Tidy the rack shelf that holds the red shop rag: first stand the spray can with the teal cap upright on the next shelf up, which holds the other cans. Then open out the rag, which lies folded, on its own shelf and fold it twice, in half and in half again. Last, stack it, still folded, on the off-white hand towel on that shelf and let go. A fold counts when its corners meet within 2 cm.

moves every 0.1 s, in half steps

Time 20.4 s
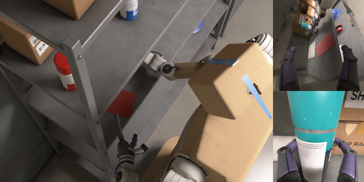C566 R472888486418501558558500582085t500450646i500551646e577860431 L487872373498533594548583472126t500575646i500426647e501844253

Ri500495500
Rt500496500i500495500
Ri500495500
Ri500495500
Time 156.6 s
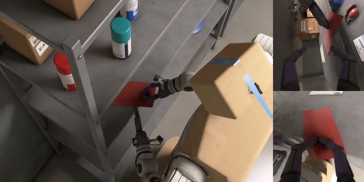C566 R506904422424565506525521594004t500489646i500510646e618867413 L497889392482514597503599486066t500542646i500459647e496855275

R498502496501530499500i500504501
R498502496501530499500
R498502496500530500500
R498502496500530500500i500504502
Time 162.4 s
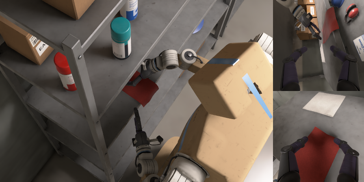C566 R487897442422563500509510599076t500460646i500554645e595866421 L497889392482514597503599487066t500542646i500459647e496855275

R535480498533486512500i500488502
R538484495533486512500
R538486495531486513500
R538486495531486513500i500498500
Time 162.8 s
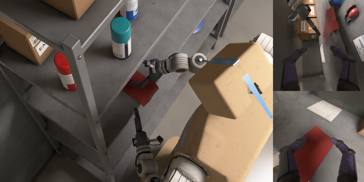C566 R493894442418556505499489599067t500459646i500543646e608867422 L497889392482514597503599487066t500542646i500459647e496855275

R538484495531486513500e560496504
R537486496531486513500e557494504
R537486496531486513500e554492501
R540486496531486513500e552490500
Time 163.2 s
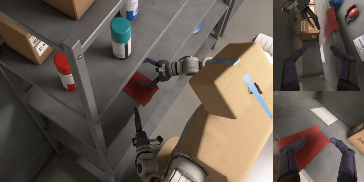C566 R502890441411545509490463592066t500459646i500542646e620866422 L497889392482514597503599487066t500542646i500459647e496855275

R538488495531488513500e551488501
R537486496531488513500e548486502
R537486496533486512500
R537490496531486513500
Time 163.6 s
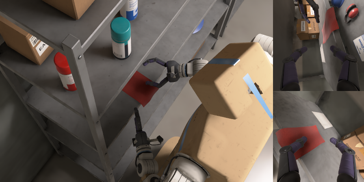C566 R510887440407535509486441579066t500459646i500541646e631863423 L497889392482514597503599487066t500542646i500459647e496855275

R535496495531486513500 L503498500
R534504493531486513500 L511508505504500501500
R534512491531486513500 L520520511507500501500
R535514489533486512500 L526524513507500501500
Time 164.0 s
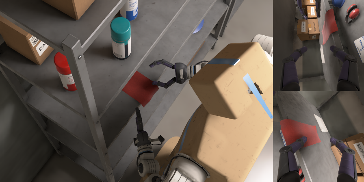C566 R517888439403524506485422561066t500459646i500541646e639859424 L499891393482511598502599489066t500542646i500459647e498857277

R532514489531488510500 L526524513506500503500
R532514489530488512500 L524526515506502503500
R531512491531486513500 L523526514506502500500
R531514491531486513500 L520528514506500500500
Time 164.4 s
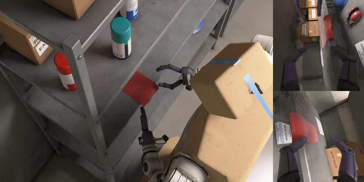C566 R523891437401516502487410542066t500459646i500541646e644856426 L503896396483507598501600493066t500542646i500459647e504861283

R532516489533486512500 L517530514
R528526488531486510500 L517530514503500500500
R521540490530486512500 L516530512503500500500
R512562487531486513500 L516532512504500501500
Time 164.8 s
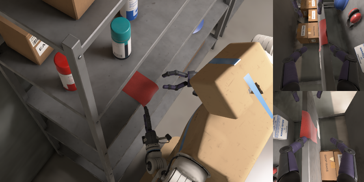C566 R530898434400506493493401515066t500459646i500541646e644856430 L507904400483503598501600497066t500542646i500459647e511865289

R505576486530486512500 L515530514
R501554490520490505500 L509518508
L504504501500502500500
R500500497501500499500
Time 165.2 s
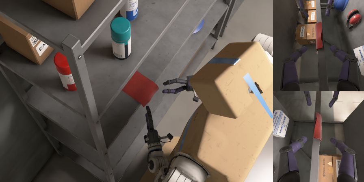C566 R530909433401502487498400500066t500459646i500541646e636859432 L509908402483501599500600499066t500542646i500459647e515866294

L501498496500500500500
hold
R501498499
hold
R500498500
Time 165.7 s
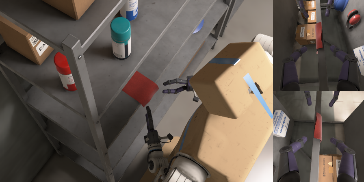C566 R530909433401502487498400500066t500459646i500541646e636859432 L509908402483501599500600499066t500542646i500459647e515866294

R497500500 L501496499
hold
hold
hold
R487496496 L496498513
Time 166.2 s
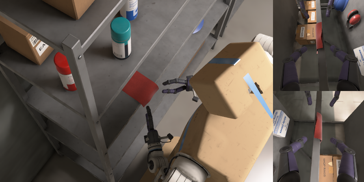C566 R530909433401502487498400500066t500459646i500541646e635859432 L510908402483501599500600499066t500542646i500459647e515866294

R473494494 L491498527
R467494494 L490498534
R467494494 L490498534
R467494494 L491496533
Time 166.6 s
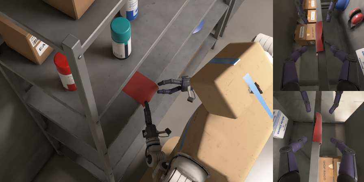C566 R524909432401502487498400500066t500459646i500541646e631861432 L508908408483501599500600499066t500542646i500459647e515866300

R470494494 L494498530
R482496496501500501500 L495498517
R494496497
hold
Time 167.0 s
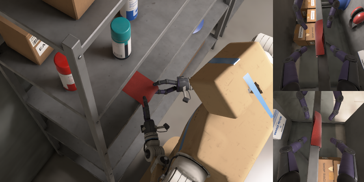C566 R519908432401502487498400500066t500459646i500541646e628862432 L506908414483501599500600499066t500542646i500459647e515866304

L503498497
Rt500505500i500495500 Lt500495500i500505500
hold
Rt500505500i500495500 Lt500495500i500505500
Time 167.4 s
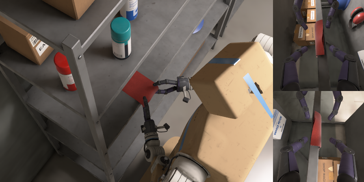C566 R519908432401502487498400499059t500462646i500538646e628862432 L506908414483501599500600499059t500538646i500462647e515866304

Rt500505500i500495500 Lt500495500i500505500
Rt500505500i500495500 Lt500495500i500505500
Rt500505500i500495500 Lt500495500i500505500
Rt500505500i500495500 Lt500495500i500505500
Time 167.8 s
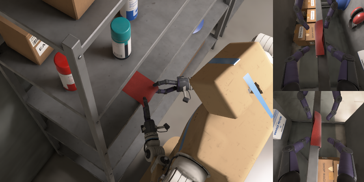C566 R519908432401502487498400499048t500468646i500533647e628862432 L506908414483501599500600499048t500532646i500468647e515866304

Rt500505500i500495500 Lt500495500i500505500
Rt500505500i500495500 Lt500495500i500505500
Rt500505500i500495500 Lt500495500i500506500
Rt500505500i500495500 Lt500495500i500506500
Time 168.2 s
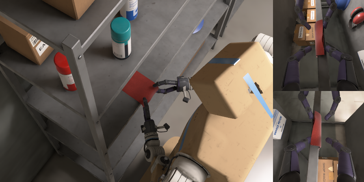C566 R519908432401502487498400499037t500474646i500528647e628862432 L506908414483501599500600499036t500526646i500474647e515866304

Rt500505500i500495500 Lt500495500i500506500
Rt500505500i500495500 Lt500495500i500506500
Rt500505500i500495500 Lt500495500i500506500
Rt500505500i500495500 Lt500495500i500506500
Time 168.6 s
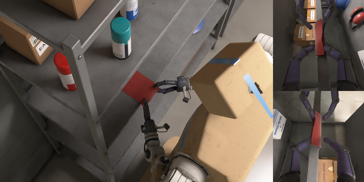C566 R519908432401502487498400500026t500480646i500522647e628862432 L506908414483501599500600499025t500521646i500480647e515866304

Rt500505500i500495500 Lt500495500i500506500
Rt500505500i500495500 Lt500495500i500506500
Rt500505500i500495500 Lt500495500i500506500
Rt500505500i500495500 Lt500494500i500506500
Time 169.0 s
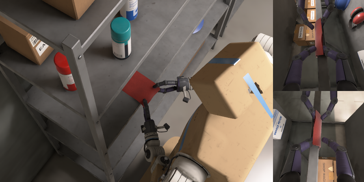C566 R519908432401502487498400500013t500487646i500516647e628862432 L506908414483501599500600499010t500514646i500487647e515866304

Rt500505500i500495500 Lt500494500i500506500
Rt500505500i500495500 Lt500494500i500506500
Rt500505500i500495500 Lt500494499i500507499
Rt500505500i500495500 Lt500494500i500508499
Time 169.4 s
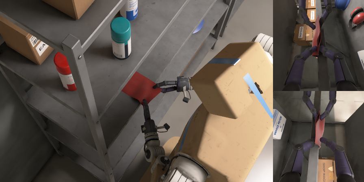C566 R519908432401502487498400499002t500492646i500511647e628862432 L506908414483501599500600499002t500509647i500491648e515866304

Rt500506500i500494500 Lt500493499i500504498
Rt500507499i500493499 Lt500489495i500517492
Rt500507497i500490496 Lt500479488i500532482
Rt500518490i500474486 Lt500472482i500543471
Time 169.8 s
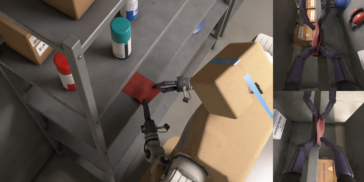C566 R519908432401502487498400499001t500494648i500512649e628862432 L506908414483502599500600498000t500507647i500491648e515866304

Rt500527484i500461476 Lt500471482i500543471
Rt500530481i500458472
hold
L499498499500500500500
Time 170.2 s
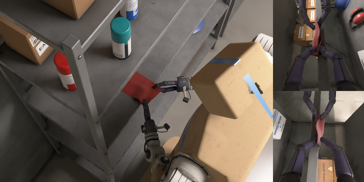C566 R519908431401502487498400499000t500495647i500511648e628862432 L506908414483502599500600498000t500507647i500492648e515866304

hold
hold
R497476500491500492500 L500474497496500493500
R493452502485500483500 L499450499491502483500
R486442506484502479500 L494442503490500479500e451488467
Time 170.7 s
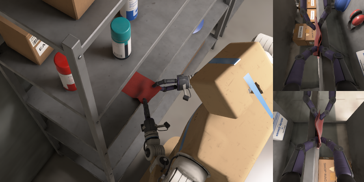C566 R518903432401507487492400505000t500494647i500511648e632861433 L506903414484506599506600495000t500508647i500492648e511865300

R481446512484504476500t500527483i500461475 L489446509487496479500
R476456516485504475500t500522488i500469483 L483450515484494479500t500476486i500535479
R474464519484504474500t500516492i500476489 L478454518484492479500t500482491i500526486
R472474521484504474500 L475464518484490479500t500483491i500525487
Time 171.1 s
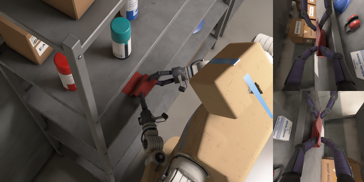C566 R514895435403522488476404516000t500494647i500511648e633859437 L503894416482518597520597486000t500508647i500492648e503863297

R472480518484504474500 L474474519481490479500t500484492i500523488
R472484518484504474500 L472478521481490479500
R471488519484502474500t500518491i500474488 L471480522480488481500
R474494516484502474500t500517492i500476489 L472488521480490481500
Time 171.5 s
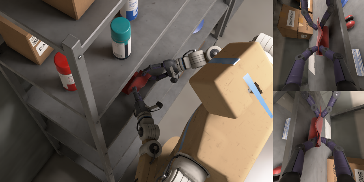C566 R508892440409539487459413529000t500494647i500511648e626859444 L497890421479534592537590475000t500508647i500492648e500862302

R476500516484502474500t500518491i500475488 L474492519478490479500t500482491i500525487
R478504515484500474500t500520489i500471485 L475500518477490481500
R478506515485500472500t500523487i500467482 L475504518478490482500t500480489i500528484
R478510515484500471500t500520489i500471485 L475506518477490481500t500477488i500532481
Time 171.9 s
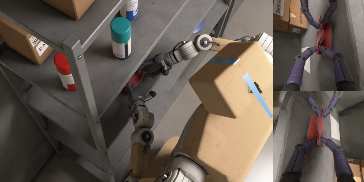C566 R502894444419556481442429540000t500494648i500511648e614857452 L490890426478553582553577464000t500508647i500492648e497860310

R476516513482500472500t500523487i500468482 L475508518477490481500t500475486i500535478
R476522516482500472500t500525485i500465479 L475514518477492481500t500473484i500538475e499484559
R478522515485500475500t500528483i500461476 L472522518477494481500t500470481i500541471
R487512507490500485500t500530481i500459472 L472530518475494479500
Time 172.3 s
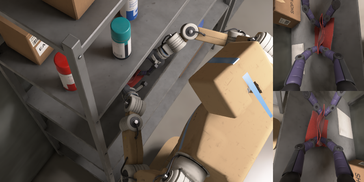C566 R497899448431568474430448548000t500494648i500511648e599853458 L484895430482569570565561456000t500508647i500493648e497857322

Rt500528483i500461476 L476532516477496481500t500471482
Rt500522488i500469483 L489518509486498489500
Rt500517491i500477489
R501498496 Lt500473484i500538475
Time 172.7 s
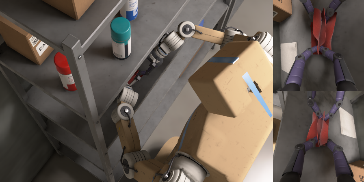C566 R497900448433569472429450549000t500494648i500511648e597853458 L481900433488578561571550451000t500508647i500493648e498853331

Lt500478489i500530483
R503496497 L501496496t500484492i500522489
R511486491501500501500 L510488490503500500500
R521478484504500504500 L518480484504502501500
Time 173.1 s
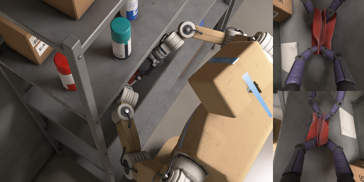C566 R497900448433569472429450549000t500494648i500511648e599853458 L481899433488578561571550451000t500508647i500493648e498854330

R525474480506500506500 L521476481504502501500t500482491i500525487
R528478479506500506500 L521474481506502500500t500483492i500523488
R528484479506498506500 L522478480507502501500t500481490i500527485
R529490478504498507500 L522480480506502503500t500478489i500530483
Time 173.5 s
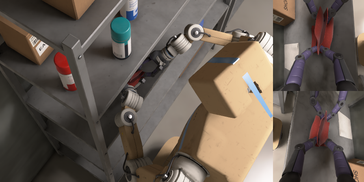C566 R503895443430567475431445547000t500494648i500511648e606854457 L486894429488575565570553452000t500508647i500493648e500857325

R529498478504500507500 L525484480506502503500t500476487i500533480
R529504481503500506500t500519490i500473486 L526488478506502503500t500474484i500536476
R518504487t500522488i500469483 L526492478506502503500t500471483i500539473
Rt500519490i500473486 L528496477506502503500t500470481i500541471
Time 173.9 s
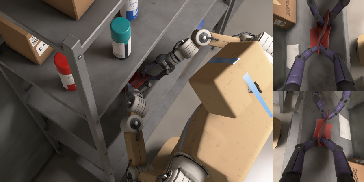C566 R508896440428565477433441545000t500494648i500511648e614856454 L492892425487572568568556453000t500508647i500493648e501860319

Rt500518491i500475488 L526500478506502503500t500473484i500538475
Rt500517492i500477489 L525504480507502501500t500478488i500530482
L515504487t500484492i500523489
L507500493
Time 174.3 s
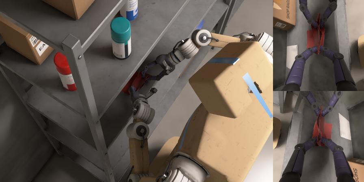C566 R508896440428565476433441545000t500494648i500511648e614856454 L496893421488569571567559455000t500508647i500493648e502861313

hold
R503498497
hold
hold
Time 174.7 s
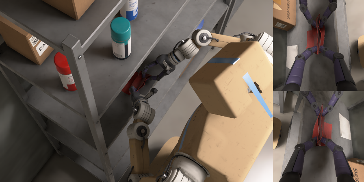C566 R508896440428565476433442545000t500494648i500511648e614856454 L497892421488569571567559455000t500508647i500492648e502861313

R500496497 Li500523488
hold
hold
hold
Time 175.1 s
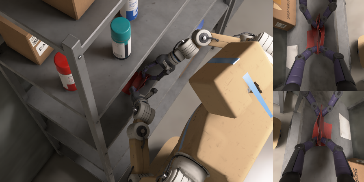C566 R508896440428565476433441545000t500494648i500511648e614856454 L497892421488569571567559455000t500508647i500492648e502861313

R493492502 L494502503496500499500
R486486509498502496500 L486508509494500497500e495492526
R481488512497502494500 L483510512493498496500e492490529
R481490512496500496500 L482506510493498496500
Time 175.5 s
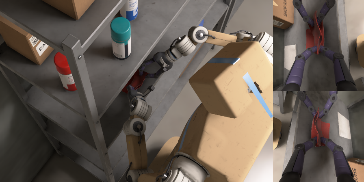C566 R505894442429566476432444547000t500494648i500511648e610855456 L494894424489572568569555453000t500508647i500492648e501860317

R481494512497500497500 L483506512494498494500
R481498512498500496500 L485504510496500496500
R479502510497500494500 L492502503497500497500
R480502509497500494500
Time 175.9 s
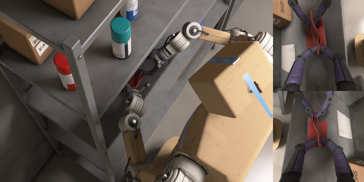C566 R500895445431568474430448548000t500494648i500511648e603853458 L491896426490575566571552451000t500508647i500492648e501859321

R490500505
hold
R501496499
hold
hold
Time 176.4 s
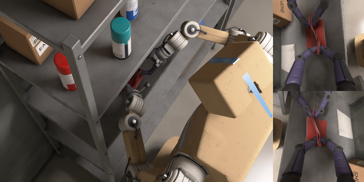C566 R500895446432568474429448548000t500494648i500511648e601853459 L491896426490575566571552451000t500508647i500492648e501859321

hold
R496506502499500499500 L492502503497500500500
R490518505496500496500 L483506509497498500500
R486520509496500493500 L479508510497498500500t500482491i500525487
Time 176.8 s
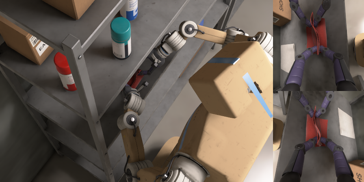C566 R498898447433569472428451549000t500494648i500511648e599853459 L489897427490576564571551451000t500508647i500492648e500858323

R486518506496500493500 L479506510496498499500t500484492i500523488
R492510503 L479506510496498499500
L479504510496498499500
L481504512496498499500
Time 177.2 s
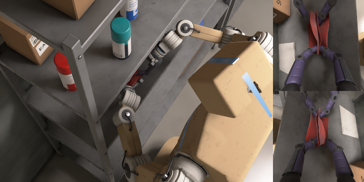C566 R496900448435570471427453550000t500494648i500511648e595852459 L484899430490578562572548450000t500508647i500492648e499855328

L482502510496498499500
L487502505
hold
hold
hold
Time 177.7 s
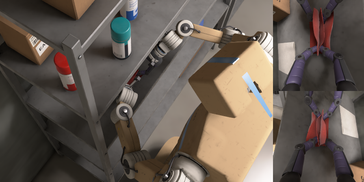C566 R496900448435570471427453550000t500494648i500511648e595852459 L482900432490579560573547450000t500508647i500492648e498853331

R503496497 L512494490
R504496496t500516492 L522492482499500501500
R506494494t500510494i500484492 L525492480
Rt500498497i500496497 L522492482
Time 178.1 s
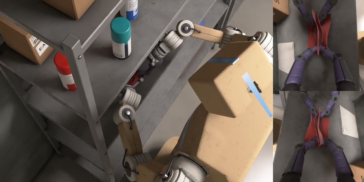C566 R497900448435570471427453550000t500494648i500511648e596852459 L485899430490579560573547450000t500508647i500492648e500855329

R500494497t500490498i500505498 L512494490t500490495i500515492
R497494500t500489499i500507499 Lt500501497i500502496
R494494500t500491500i500508500 L497496500t500508499i500492499
R494494500t500496500 L496494502t500509499i500490499
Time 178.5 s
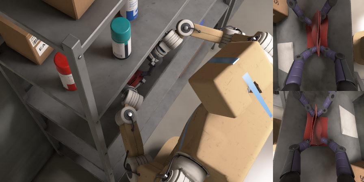C566 R496899448435570471427453550016t500483646i500516646e595852459 L487899429490580560573547450003t500511646i500491646e500856328

R497494500 L496494502t500508500i500490500
R497494500t500501500 L496494502t500503500i500495500
R493494502 L496494502i500499500
R493494502i500499500 L496494499
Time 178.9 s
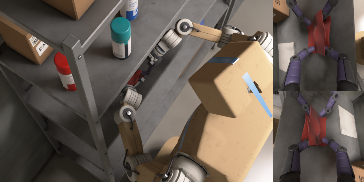C566 R495899449435570471427453550018t500482646i500518646e594851460 L485898430490580560573547450019t500518646i500482646e500855329

R496496502
L500496497
hold
R501496496
R500496497 L500498497
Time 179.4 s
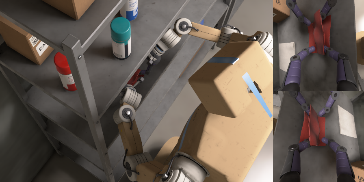C566 R494899450435570471427453550017t500483646i500517646e593851460 L485898430490580560573547450018t500518646i500483646e500855329

R493496502501500501500 L496498502501500499500
R486496503503500503500 L489496506503500500500
R490496502 L485496510
R496496499 L482496510503500503500
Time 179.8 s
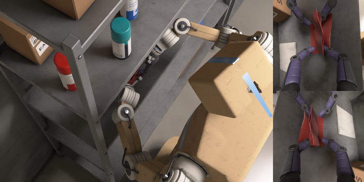C566 R492898451434570472428452550017t500483646i500517646e592850460 L483898432490579560573547450018t500518646i500483646e499854331

R493496502501500501500 L481496512
R486494506503500503500 L481496512503500503500
R482496508503500503500 L479496513503500503500
R480498509503500503500 L479498513503500506500
